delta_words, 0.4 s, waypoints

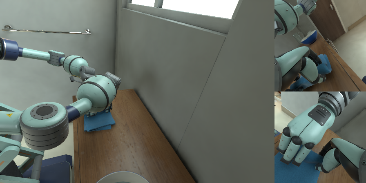R -113 508 593, 8 98 -19, -36 21 91, 11, tips 15 32 125, 21 58 126, 4 58 126, -13 51 122. L -195 509 556, 7 98 -20, -36 22 91, 28, tips 15 -26 125, 21 -68 126, 4 -68 126, -13 -69 122. Camera 548, 6 53 84, 99 -11 0

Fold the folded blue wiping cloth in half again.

R right 0 close 11t499503500i500497499m500498499r500501500 L right 1 up 2 tipaway 8 tipleft 3 close 18t501489498i500509500m500508499r500510500
